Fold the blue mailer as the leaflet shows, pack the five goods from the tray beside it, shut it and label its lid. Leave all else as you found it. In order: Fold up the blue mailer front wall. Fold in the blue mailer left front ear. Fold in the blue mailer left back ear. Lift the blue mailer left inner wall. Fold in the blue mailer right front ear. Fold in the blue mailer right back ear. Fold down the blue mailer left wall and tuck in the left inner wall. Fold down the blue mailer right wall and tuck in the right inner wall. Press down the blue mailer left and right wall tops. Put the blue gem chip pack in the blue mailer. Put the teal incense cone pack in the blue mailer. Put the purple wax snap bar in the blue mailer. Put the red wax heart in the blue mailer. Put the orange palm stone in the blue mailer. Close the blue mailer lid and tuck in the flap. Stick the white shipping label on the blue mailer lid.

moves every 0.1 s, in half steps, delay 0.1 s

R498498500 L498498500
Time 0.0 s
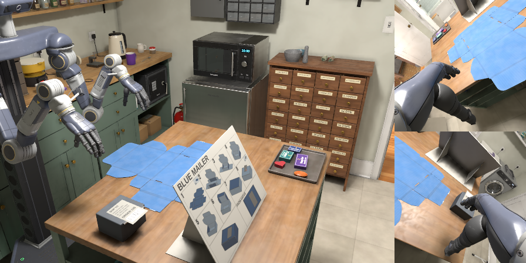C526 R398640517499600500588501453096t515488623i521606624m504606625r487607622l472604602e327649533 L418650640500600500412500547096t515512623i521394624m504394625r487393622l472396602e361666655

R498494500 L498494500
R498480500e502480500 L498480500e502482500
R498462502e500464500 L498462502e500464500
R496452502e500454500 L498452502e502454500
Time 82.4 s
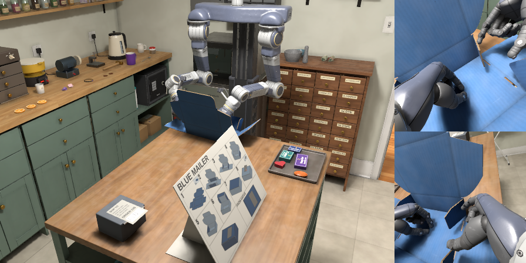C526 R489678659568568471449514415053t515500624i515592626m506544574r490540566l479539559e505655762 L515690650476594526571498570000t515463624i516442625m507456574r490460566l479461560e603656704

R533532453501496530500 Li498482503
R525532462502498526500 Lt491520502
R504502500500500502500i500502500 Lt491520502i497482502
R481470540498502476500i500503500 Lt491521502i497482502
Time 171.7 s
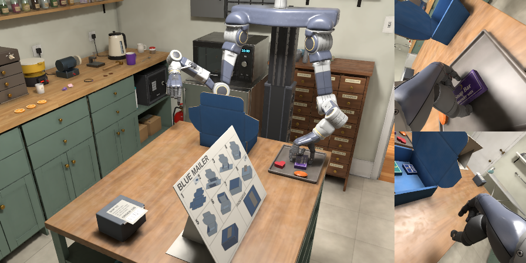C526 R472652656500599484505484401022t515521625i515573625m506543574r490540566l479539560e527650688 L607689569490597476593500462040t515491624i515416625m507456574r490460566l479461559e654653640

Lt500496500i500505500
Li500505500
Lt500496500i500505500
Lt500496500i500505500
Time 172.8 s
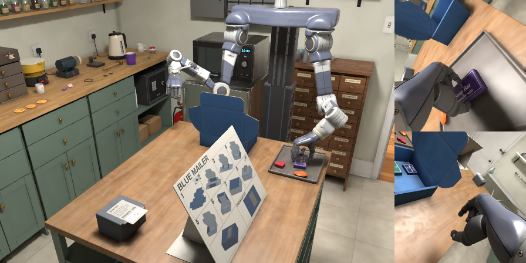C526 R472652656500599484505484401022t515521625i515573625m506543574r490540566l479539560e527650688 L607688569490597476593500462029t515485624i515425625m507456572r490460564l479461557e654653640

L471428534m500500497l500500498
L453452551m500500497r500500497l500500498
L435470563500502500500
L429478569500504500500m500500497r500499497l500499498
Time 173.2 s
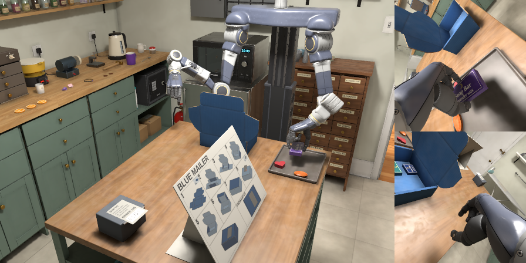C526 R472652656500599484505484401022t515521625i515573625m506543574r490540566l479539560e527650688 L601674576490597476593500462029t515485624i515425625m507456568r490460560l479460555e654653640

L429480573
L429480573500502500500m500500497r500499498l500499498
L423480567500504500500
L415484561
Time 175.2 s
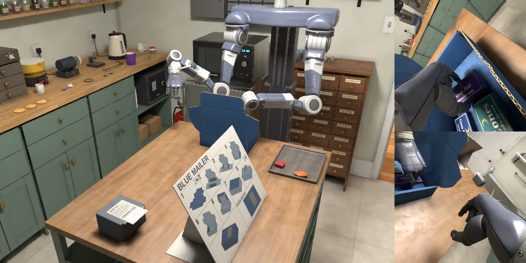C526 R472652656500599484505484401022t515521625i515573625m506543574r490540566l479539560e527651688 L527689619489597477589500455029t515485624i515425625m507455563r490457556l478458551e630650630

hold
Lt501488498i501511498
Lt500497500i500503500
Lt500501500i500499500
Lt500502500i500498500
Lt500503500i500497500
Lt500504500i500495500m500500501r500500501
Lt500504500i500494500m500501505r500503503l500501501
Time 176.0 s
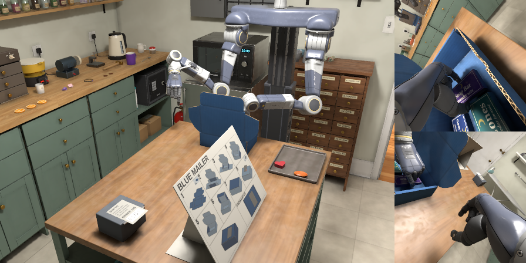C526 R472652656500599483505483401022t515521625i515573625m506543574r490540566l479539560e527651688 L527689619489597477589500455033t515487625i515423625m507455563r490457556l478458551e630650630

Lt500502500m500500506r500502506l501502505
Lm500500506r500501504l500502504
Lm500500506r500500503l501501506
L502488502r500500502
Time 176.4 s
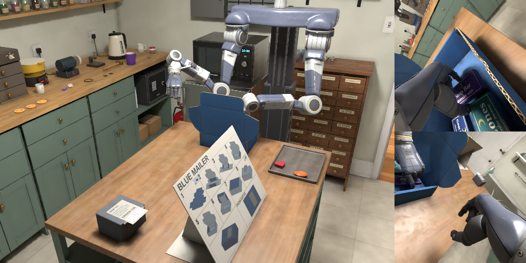C526 R472652656500599483505483401022t515521625i515573625m506543574r490540566l479539560e527650688 L527689619489597477589500455039t515491625i515417625m507456569r490460561l478460555e630650630

L504450500m500501503r500500502l501501504
L506414498r500500502l500500502
L516410496500496500500m500500501r500500502
L528426492502490500500r500500502
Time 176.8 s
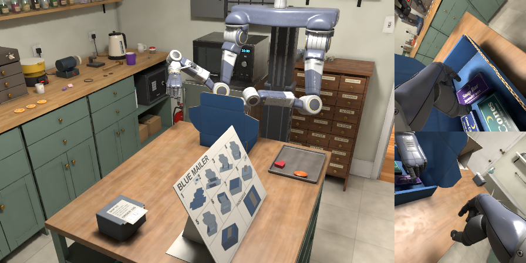C526 R472652656500599483505483401022t515521625i515573625m506543574r490540566l479539560e527650688 L528680619489597477589500455039t515491625i515417625m507457573r490460563l479461559e629648628

L544448483504482500500r500500502e522502498
L562468473506474500500
L579486469508468500500
L591498468508466500500
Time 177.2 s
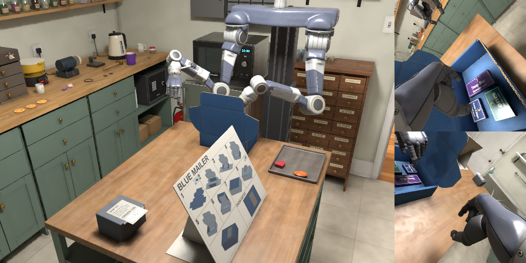C526 R472652656500599483505483402022t515521625i515573625m506543574r490540566l479539560e527650688 L539667614492597479595502470039t515491625i515417625m507456574r490460566l478461559e636651632

L593502466508466500500
L591502464508466500500
L587502461508464500500
L583502459508464500500
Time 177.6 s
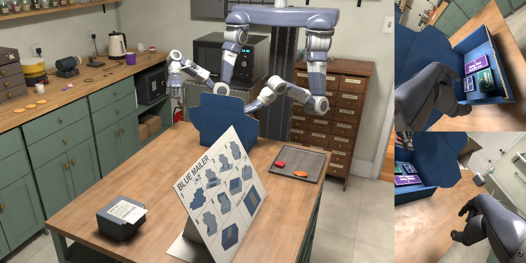C526 R472652656500599483505483402022t515521625i515573625m506543574r490540566l479539560e527650688 L556667608495598483600504492039t515491625i515417625m507456574r490460566l478461559e643655644

L581504457508466500500
L579506453508466500500
L567502445508464500500
L551500433508464500500
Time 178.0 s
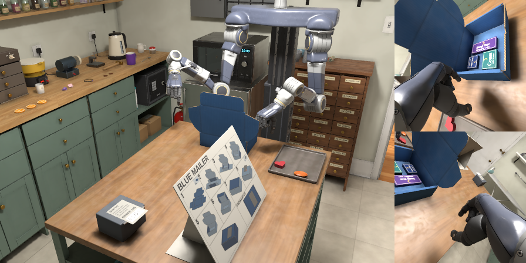C526 R472652656500599483505483401022t515521625i515573625m506543574r490540566l479539560e527650688 L574668598498599488598505519039t515491625i515417625m507456574r490460566l478461559e645657655

L539496419506466500500
L531494411506466500500
L527496410508464500500
L527498412508464500500
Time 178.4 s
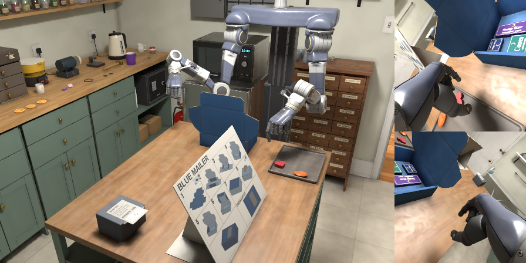C526 R472652656500599483505483401022t515521625i515573625m506543574r490540566l479539560e527650688 L583668581500600494589503545039t515491625i515417625m507456574r490460566l478461559e646656648

L531498413506466500500
L529496420506468502500e507482446
L519496454504480502500
L508498488500494500500
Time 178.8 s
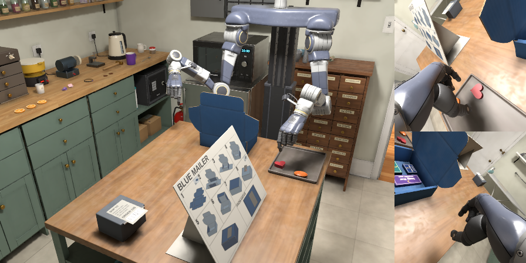C526 R472652656500599484505484401022t515521625i515573625m506543574r490540566l479539560e527651688 L589667561500600501573500568039t515491625i515417625m507456574r490460566l478461559e647652634

L502498502
L500498504
hold
hold
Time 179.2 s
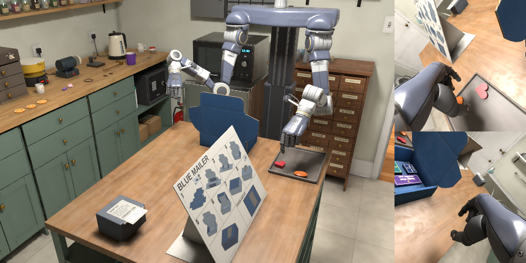C526 R472652656500599483505483401022t515521625i515573625m506543574r490540566l479539560e527651688 L590667561500600501573500568039t515491625i515417625m507456574r490460566l478461559e647652634

hold
L500500502
hold
hold
L500506504
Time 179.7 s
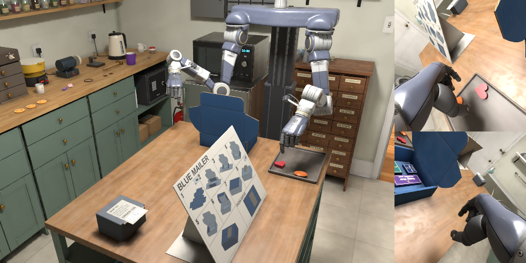C526 R472652656500599484505484401022t515521625i515573625m506543574r490540566l479539560e527650688 L589667561500600500573500568039t515491625i515417625m507456574r490460566l478461559e647652634

L492534512t500497500i500503500
L484564520t500492500i500508500m500500498r500500499l500500499
L484572518t500498500i500503500m499500500r500500501l501500500
L488564512t500501500i500498500
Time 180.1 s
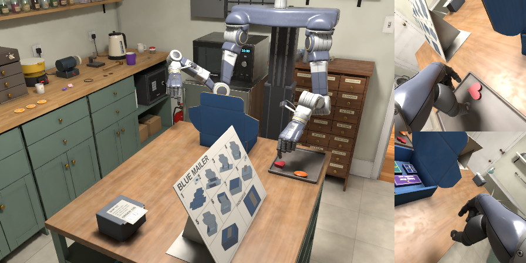C526 R472652656500599484505484401022t515521625i515573625m506543574r490540566l479539560e527651688 L587677563500600501573500568032t515486625i515422625m507456573r490460565l478461559e646654638

L494556506i500495500m500500501r500500501
L498550502
L502528500
L502508500
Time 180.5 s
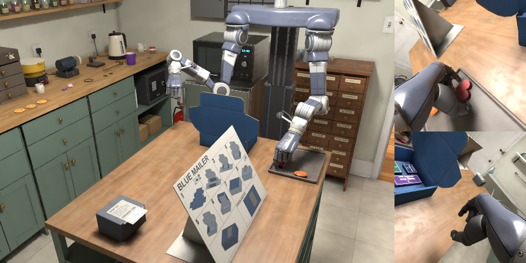C526 R472652656500599484505484401022t515521625i515573625m506543574r490540566l479539560e527650688 L585689564500600501573500568037t515489625i515418625m506456574r490460566l479461559e646655643

hold
hold
Lt500494500i500505500
hold
hold
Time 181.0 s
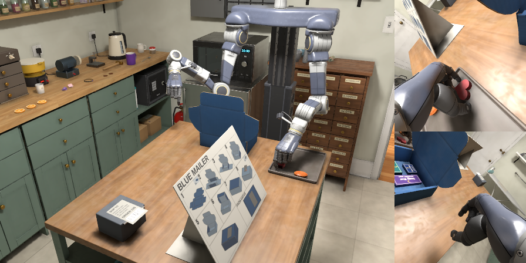C526 R472652656500599483505484401022t515521625i515573625m506543574r490540566l479539560e527650688 L585689564500600500573500568034t515487625i515419625m506456574r490460566l479461559e646655644

Lt500496500i500505500
Lt500496500i500505500
Li500505500
Lt500496500i500505500
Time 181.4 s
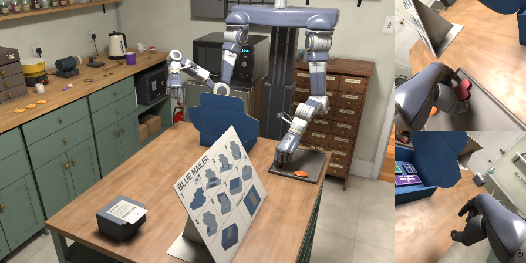C526 R472652656500599483505484401022t515521625i515573625m506543574r490540566l479539560e527650688 L585689564500600500573500568027t515482625i515424625m506456574r490460566l479461559e646655644

Lt500495500i500505500
Lt500495500i500505500
Lt500497499i500503499
Lt501492498i501509498m500500499r500500498l500500499
L502478504t501486497i502515497m500500497r500500497l500500497
L498438510t501484497i502517497
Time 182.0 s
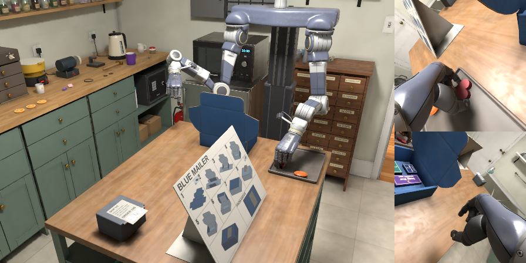C526 R472652656500599484505484401022t515521625i515573625m506543574r490540566l479539560e527650688 L585689564500600500573500568024t515480624i515426625m506456574r490460566l479461559e646655644

L492420526t501486497i502514497m500500497r500500497
L481436552t501488498i501512498m500500497r500500497l501500498
L471456574500498500500t501486497i501513497m500500497l501500498
L465466585t501484497i501515497m500500497r500500497l500500498
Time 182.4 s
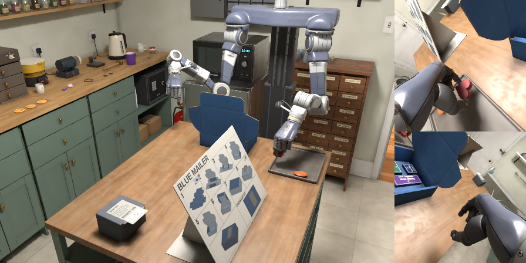C526 R472652656500599484505484401022t515521625i515573625m506543574r490540566l479539560e527650688 L582674572500600500573500569022t515479624i515428625m506456569r490460562l479460556e645656645

L457472587500498500500m500500497r500500497l500500498
L447476583500496500500m500500497l500500498
L435484579m500500497r500499497l500499498
L425492575502498500500
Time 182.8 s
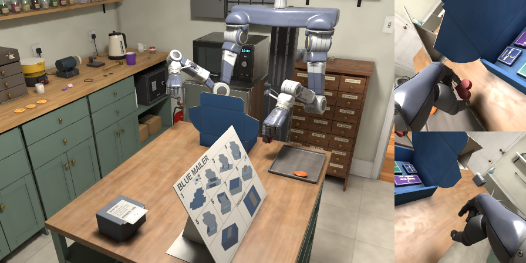C526 R472652656500599483505484401022t515521625i515573625m506543574r490540566l479539560e527650688 L573669588500600499571501570022t515479624i514428625m507456566r490460559l479460553e643657650

L421496571502498500500m500499498l500499499e483492464
L419498569
L419496565500498500500r499499499l500499499
L417492561500496502500
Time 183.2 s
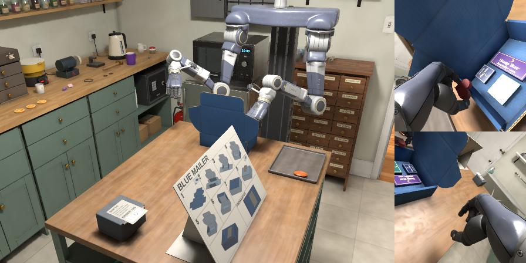C526 R472652656500599484505484401022t515521625i515573625m506543574r490540566l479539560e527650688 L556668603500600500570500571022t515479624i514428625m507455563r490459557l478459552e639655643

L417492561
L419496565500498500500t500485497r500498499
L421502567500498500500
L423504565500498502500
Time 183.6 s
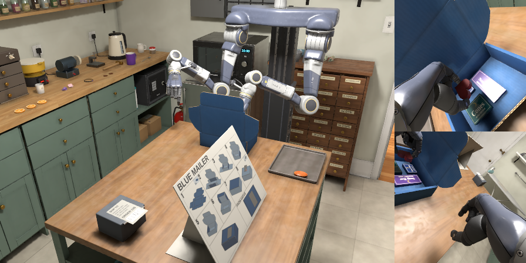C526 R472652656500599484505484401022t515521625i515573625m506543574r490540566l479539560e527650688 L535667619500600500568500573022t515479624i514428625m507455563r490458556l478458551e622649633

L433516557502498502500
L447536545
L466558529500498502500e480494506
L486574516
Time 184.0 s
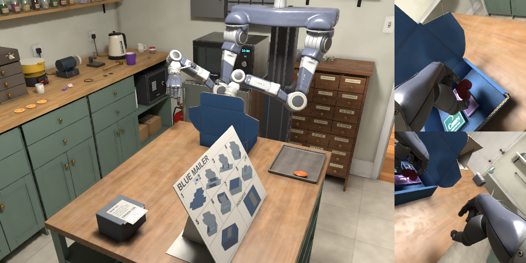C526 R472652656500599483505483401022t515521625i515573625m506543574r490540566l479539560e527650688 L521673630500600501567499574022t515479624i514428625m507455563r490457556l478458551e612646634

L498574504
L504564502
L506540500
L504516500t500488497i502513497m500500499
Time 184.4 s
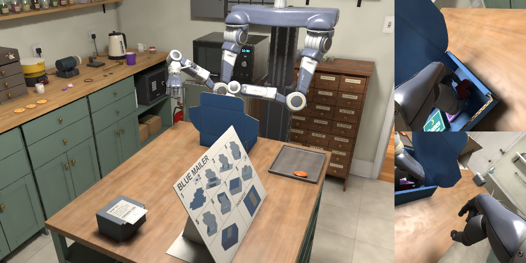C526 R472652656500599484505484401022t515521625i515573625m506543574r490540566l479539560e527650688 L519687631500600500567500574022t515479624i514428625m507455563r490457556l478458551e614647636

L502502500t500493499i502508499
Lt500494499i502507499
Lm500500501r500500501
L504498500
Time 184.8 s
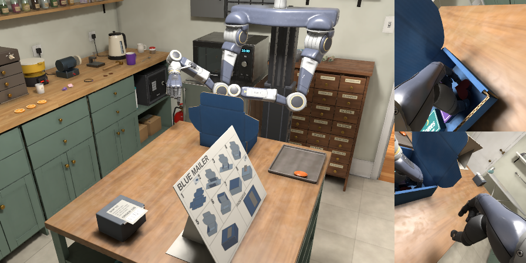C526 R472652656500599483505483401022t515521625i515573625m506543574r490540566l479539560e527650688 L520689631500600500567500574023t514480624i515428626m507455562r490457556l478458551e615648636

Lt500495499i500505499
Lt500498500i500502500m500500499
Lt500501500i500499500r500500499
Lt500502500i500498500
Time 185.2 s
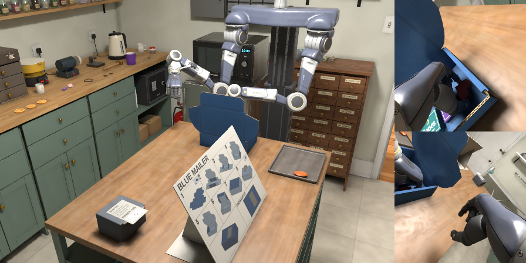C526 R472652656500599483505483401022t515521625i515573625m506543574r490540566l479539560e527650688 L520689631499600500567500574024t514480624i515427626m507455563r490457557l478458551e615648636

Lt500503500i500497500
Lt500504500i500496500
Lt501505500i500495500m500501505r500501502l500500503
Lt501503500m500502507r500502506l500501503
